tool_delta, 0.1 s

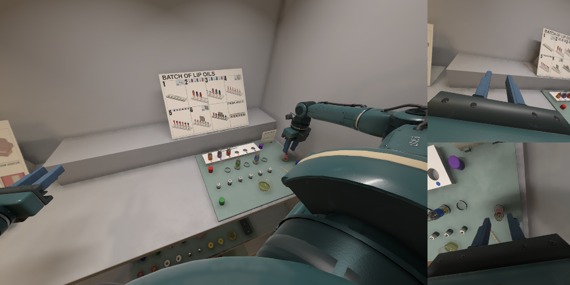R 370 453 532, 0 100 0, 94 0 34, 36. L -435 292 251, -12 14 98, 99 0 13, 32. Base. Head -37 38. Camera 536, 0 61 79, 100 0 0

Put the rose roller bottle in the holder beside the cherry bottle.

R499499524500500500500 B500500500 E501500
